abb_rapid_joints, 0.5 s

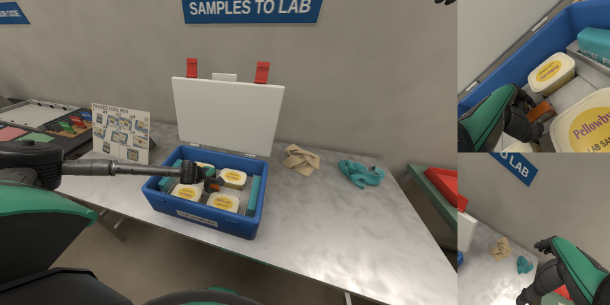R joints 123 31 -72 60 -101 100 -153, 547 -211 1485, 0 0 -100, 100 0 0, 96, tips 15 -12 123, 21 106 124, 4 106 125, -13 107 122, -28 104 102. L joints 63 65 -97 110 25 -48 77, 454 252 888, 0 -1 -100, -100 -4 0, 22, tips 15 -21 124, 15 -72 126, 7 -43 74, -10 -40 66, -21 -39 60. Torso joints 383. Base. Head 20 40. Camera 88 29 1451, 71 26 -65, 34 -94 -1
T_ROB_R: MoveAbsJ [122.8,31.4,-72.4,60.4,-101.2,100.5,-152.6], vmax, fine, tool0;
T_ROB_R: g_MoveTo 96.0;
T_ROB_R: Set_thumb [15.0,-12.0,123.1];
T_ROB_R: Set_index [21.1,105.6,124.2];
T_ROB_R: Set_middle [4.0,106.2,125.3];
T_ROB_R: Set_ring [-12.5,106.7,121.6];
T_ROB_R: Set_little [-28.1,104.4,102.2];
T_ROB_L: MoveAbsJ [63.2,65.2,-97.3,110.0,25.5,-47.7,77.3], vmax, fine, tool0;
T_ROB_L: g_MoveTo 21.5;
T_ROB_L: Set_thumb [14.7,-21.1,124.5];
T_ROB_L: Set_index [15.3,-72.2,125.6];
T_ROB_L: Set_middle [6.5,-43.0,74.4];
T_ROB_L: Set_ring [-9.8,-39.9,65.9];
T_ROB_L: Set_little [-21.2,-39.0,59.6];
Set_torso [383.4];
Set_base [0.0,0.0,0.0];
Set_head [20.1,39.9];

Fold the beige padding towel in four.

T_ROB_L: MoveAbsJ [66.4,68.6,-95.2,115.0,30.8,-51.0,73.2], vmax, fine, tool0;
T_ROB_L: g_MoveTo 21.7;
T_ROB_L: Set_thumb [14.9,-20.8,124.5];
T_ROB_L: Set_index [15.3,-72.7,125.6];
T_ROB_L: Set_middle [6.5,-43.1,74.6];
T_ROB_L: Set_ring [-9.9,-39.8,65.8];
T_ROB_L: Set_little [-21.0,-39.1,59.7];
Set_base [0.0,0.1,0.0];
